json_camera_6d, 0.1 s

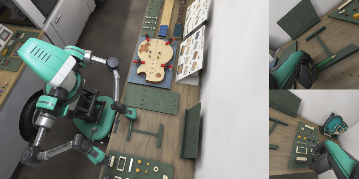R -193 404 1042, 8 42 90, 79 53 -31, 28, tips 15 25 124, 21 68 125, 4 69 125, -12 69 122, -27 71 109. L -16 238 1332, 6 49 87, -98 -14 15, 0, tips 18 -37 106, 19 -54 107, 6 -44 65, -10 -42 58, -22 -41 52. Base. Camera 1303, -8 -43 -90
{"right": {"position": [-0.193, 0.404, 1.042], "rotation": [0.612, -0.735, 0.293, 0.787, 0.531, -0.314], "gripper": 0.028, "thumb": [0.015, 0.025, 0.124], "index": [0.021, 0.068, 0.125], "middle": [0.004, 0.069, 0.125], "ring": [-0.012, 0.069, 0.122], "little": [-0.027, 0.071, 0.109]}, "left": {"position": [-0.016, 0.238, 1.332], "rotation": [-0.190, 0.862, -0.471, -0.980, -0.136, 0.146], "gripper": 0.000, "thumb": [0.018, -0.037, 0.106], "index": [0.019, -0.054, 0.107], "middle": [0.006, -0.044, 0.065], "ring": [-0.010, -0.042, 0.058], "little": [-0.022, -0.041, 0.052]}, "base": [0.000, 0.000, 0.000]}

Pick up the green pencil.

{"right": {"position": [-0.193, 0.404, 1.042], "rotation": [0.612, -0.735, 0.293, 0.787, 0.530, -0.315], "gripper": 0.028, "thumb": [0.015, 0.025, 0.125], "index": [0.021, 0.068, 0.125], "middle": [0.004, 0.069, 0.125], "ring": [-0.012, 0.070, 0.122], "little": [-0.028, 0.072, 0.109]}, "left": {"position": [-0.017, 0.238, 1.333], "rotation": [-0.190, 0.862, -0.471, -0.980, -0.136, 0.146], "gripper": 0.000, "thumb": [0.018, -0.040, 0.104], "index": [0.020, -0.050, 0.106], "middle": [0.006, -0.044, 0.065], "ring": [-0.010, -0.042, 0.058], "little": [-0.021, -0.041, 0.052]}, "base": [0.000, 0.000, 0.000]}
